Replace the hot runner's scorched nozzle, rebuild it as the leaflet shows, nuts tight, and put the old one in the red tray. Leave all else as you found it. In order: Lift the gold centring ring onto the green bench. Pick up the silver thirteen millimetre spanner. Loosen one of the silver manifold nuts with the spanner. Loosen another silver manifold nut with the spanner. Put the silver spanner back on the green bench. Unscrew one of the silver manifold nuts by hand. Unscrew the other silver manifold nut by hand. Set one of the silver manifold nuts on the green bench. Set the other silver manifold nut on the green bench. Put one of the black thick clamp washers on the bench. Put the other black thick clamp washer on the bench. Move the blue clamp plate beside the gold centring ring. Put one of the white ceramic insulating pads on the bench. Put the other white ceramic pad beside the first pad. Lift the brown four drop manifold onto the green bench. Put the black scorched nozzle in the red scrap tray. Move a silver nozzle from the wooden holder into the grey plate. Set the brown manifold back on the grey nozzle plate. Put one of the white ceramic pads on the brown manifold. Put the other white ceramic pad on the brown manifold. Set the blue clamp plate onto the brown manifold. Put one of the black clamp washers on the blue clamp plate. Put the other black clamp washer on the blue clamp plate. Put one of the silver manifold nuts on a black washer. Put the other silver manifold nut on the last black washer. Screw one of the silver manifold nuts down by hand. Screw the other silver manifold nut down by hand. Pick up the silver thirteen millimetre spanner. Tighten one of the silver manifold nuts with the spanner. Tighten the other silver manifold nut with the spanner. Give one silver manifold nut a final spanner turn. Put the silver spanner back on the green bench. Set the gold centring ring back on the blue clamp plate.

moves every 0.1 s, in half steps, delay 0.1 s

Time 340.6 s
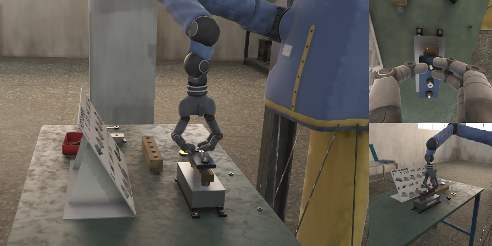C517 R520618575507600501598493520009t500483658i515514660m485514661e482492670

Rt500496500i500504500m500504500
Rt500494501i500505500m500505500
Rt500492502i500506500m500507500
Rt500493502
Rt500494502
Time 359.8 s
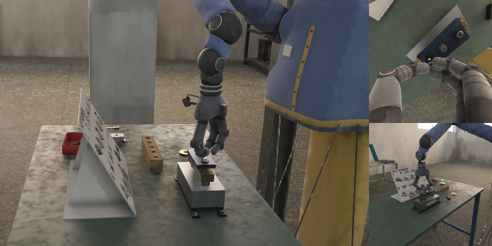C517 R527612553504600506556493583003t500485658i515513661m485508659e505474645

hold
hold
hold
R503498500
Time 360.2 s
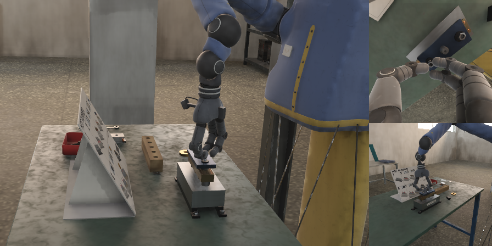C517 R526614553504600506555493583003t500485658i515513661m485508659e505474644

hold
R504498499
hold
hold
hold
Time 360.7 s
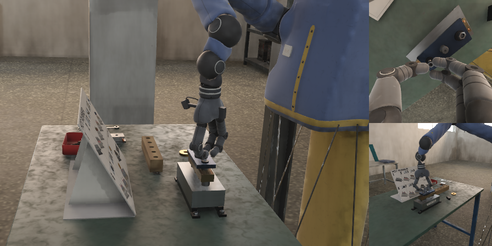C517 R526614553504600506555493583003t500485658i515513661m485508659e506474644

R502500499
R500502497
R502504499
hold
R503502500
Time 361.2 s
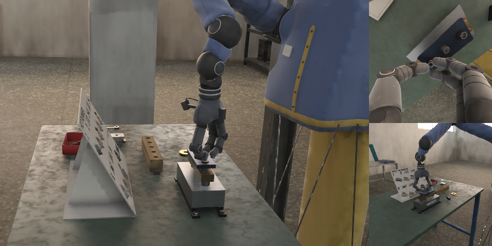C517 R526614553504600506555493583003t500485658i515513661m485508659e506475644

R503502500
R503502500
R501502502
R501502502
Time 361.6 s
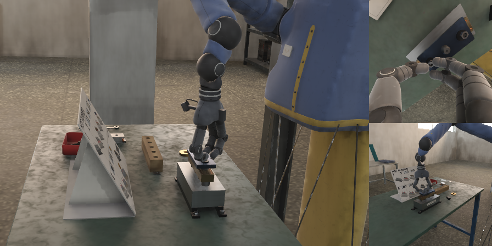C517 R526615553503600506555493583003t500485658i515513661m485508659e506475643

R503502500
hold
R503502500
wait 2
R500502500499538498500
R499502498499576498500
